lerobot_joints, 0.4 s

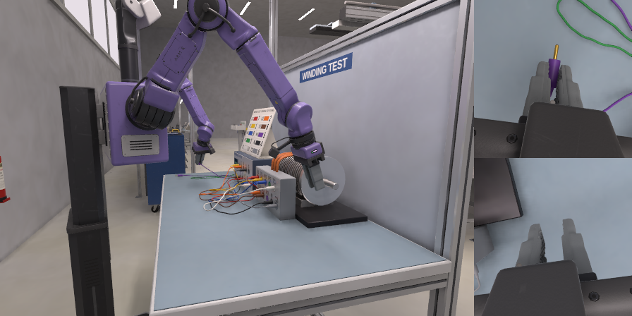R joints 161 29 -23 115 -30 -21 19, 468 -472 167, 33 -10 -94, -30 -96 0, 22. L joints 142 9 2 117 103 51 -51, 438 369 120, -2 50 -86, 100 3 0, 11. Torso joints 768. Base. Camera -97 -1007 351, 49 86 -14, 87 -49 -1
{"right_j1.pos": 160.7, "right_j2.pos": 29.0, "right_j3.pos": -23.2, "right_j4.pos": 114.6, "right_j5.pos": -29.5, "right_j6.pos": -21.4, "right_j7.pos": 18.6, "right_grip.pos": 24, "left_j1.pos": 141.5, "left_j2.pos": 9.3, "left_j3.pos": 1.6, "left_j4.pos": 116.6, "left_j5.pos": 102.7, "left_j6.pos": 51.1, "left_j7.pos": -51.2, "left_grip.pos": 12, "t1.pos": 768.3, "forward.pos": 0.0, "left.pos": 0.0, "turn_left.pos": 0.0}

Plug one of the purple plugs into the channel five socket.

{"right_j1.pos": 160.6, "right_j2.pos": 29.1, "right_j3.pos": -23.2, "right_j4.pos": 114.6, "right_j5.pos": -29.6, "right_j6.pos": -21.4, "right_j7.pos": 18.6, "right_grip.pos": 24, "left_j1.pos": 145.4, "left_j2.pos": 4.5, "left_j3.pos": 7.6, "left_j4.pos": 122.8, "left_j5.pos": 95.9, "left_j6.pos": 45.2, "left_j7.pos": -53.0, "left_grip.pos": 0, "t1.pos": 768.7, "forward.pos": -0.1, "left.pos": 0.0, "turn_left.pos": 0.0}
